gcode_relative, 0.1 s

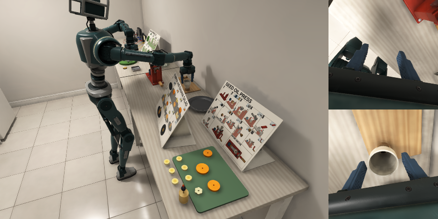R 595 -307 88, 0 1 -100, 98 -21 0, 73. L 299 51 233, 1 0 -100, 39 -92 1, 60. Base. Camera -249 -1486 785, 39 74 -55, 87 -50 -5

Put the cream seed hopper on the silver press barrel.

T1 G91 G1 X0.7 Y-0.4 Z-3.5
